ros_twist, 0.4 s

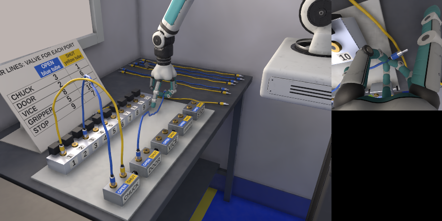R 612 -114 889, 0 0 -100, -92 -39 0, 4, tips 0 -9 133, 104 -34 137, 7 8 134, -7 8 134, -104 -34 136. Base. Camera 54 900 1442, 42 -77 -47, -88 -47 -1

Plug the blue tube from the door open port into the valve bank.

twist: {linear: {x: 0.002, y: 0.046, z: 0.145}, angular: {x: 0.00, y: -0.01, z: 0.21}}
gripper: {position: 0.000}
thumb: {thumb_x: 0.000, thumb_y: -0.005, thumb_z: 0.004}
index: {index_x: -0.009, index_y: 0.003, index_z: 0.007}
middle: {middle_x: 0.002, middle_y: 0.004, middle_z: 0.003}
ring: {ring_x: -0.003, ring_y: 0.004, ring_z: 0.003}
little: {little_x: 0.020, little_y: 0.006, little_z: 0.011}
cmd_vel: {linear: {x: 0.000, y: 0.000}, angular: {z: 0.000}}
